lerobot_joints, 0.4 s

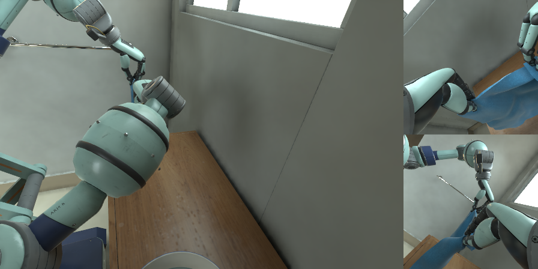R joints 79 41 -55 89 129 -69 -48, 536 -79 274, -2 50 -86, -5 86 50, 0, tips 19 39 125, 21 56 127, 3 50 127, -12 42 119. L joints 145 23 -124 104 99 -65 71, 538 88 301, -1 9 -100, -100 -1 1, 0, tips 15 -40 125, 21 -52 126, 4 -49 127, -12 -47 122. Torso joints 309. Camera 473 -627 548, 37 76 -53, 92 -37 11
{"right_j1.pos": 78.7, "right_j2.pos": 41.3, "right_j3.pos": -55.4, "right_j4.pos": 88.7, "right_j5.pos": 129.0, "right_j6.pos": -69.0, "right_j7.pos": -48.4, "right_grip.pos": 0, "right_thumb_x.pos": 18.7, "right_thumb_y.pos": 39.1, "right_thumb_z.pos": 125.3, "right_index_x.pos": 21.4, "right_index_y.pos": 55.9, "right_index_z.pos": 127.0, "right_middle_x.pos": 2.5, "right_middle_y.pos": 50.2, "right_middle_z.pos": 127.2, "right_ring_x.pos": -11.8, "right_ring_y.pos": 41.8, "right_ring_z.pos": 119.0, "left_j1.pos": 144.8, "left_j2.pos": 23.3, "left_j3.pos": -123.8, "left_j4.pos": 104.4, "left_j5.pos": 99.1, "left_j6.pos": -65.3, "left_j7.pos": 71.3, "left_grip.pos": 0, "left_thumb_x.pos": 14.8, "left_thumb_y.pos": -39.8, "left_thumb_z.pos": 125.1, "left_index_x.pos": 20.7, "left_index_y.pos": -51.6, "left_index_z.pos": 125.9, "left_middle_x.pos": 3.5, "left_middle_y.pos": -48.8, "left_middle_z.pos": 126.8, "left_ring_x.pos": -12.4, "left_ring_y.pos": -47.2, "left_ring_z.pos": 121.9, "t1.pos": 309.1}

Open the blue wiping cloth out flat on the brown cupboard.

{"right_j1.pos": 65.8, "right_j2.pos": 42.2, "right_j3.pos": -52.2, "right_j4.pos": 92.4, "right_j5.pos": 132.9, "right_j6.pos": -56.3, "right_j7.pos": -57.3, "right_grip.pos": 0, "right_thumb_x.pos": 21.0, "right_thumb_y.pos": 80.9, "right_thumb_z.pos": 101.1, "right_index_x.pos": 18.6, "right_index_y.pos": 27.7, "right_index_z.pos": 113.0, "right_middle_x.pos": 5.8, "right_middle_y.pos": 35.2, "right_middle_z.pos": 117.9, "right_ring_x.pos": -11.8, "right_ring_y.pos": 41.6, "right_ring_z.pos": 118.8, "left_j1.pos": 145.2, "left_j2.pos": 12.8, "left_j3.pos": -123.9, "left_j4.pos": 96.5, "left_j5.pos": 100.1, "left_j6.pos": -74.6, "left_j7.pos": 65.0, "left_grip.pos": 0, "left_thumb_x.pos": 21.0, "left_thumb_y.pos": -80.9, "left_thumb_z.pos": 101.8, "left_index_x.pos": 19.0, "left_index_y.pos": -28.0, "left_index_z.pos": 113.8, "left_middle_x.pos": 5.4, "left_middle_y.pos": -34.5, "left_middle_z.pos": 118.6, "left_ring_x.pos": -12.4, "left_ring_y.pos": -47.1, "left_ring_z.pos": 121.9, "t1.pos": 308.6}
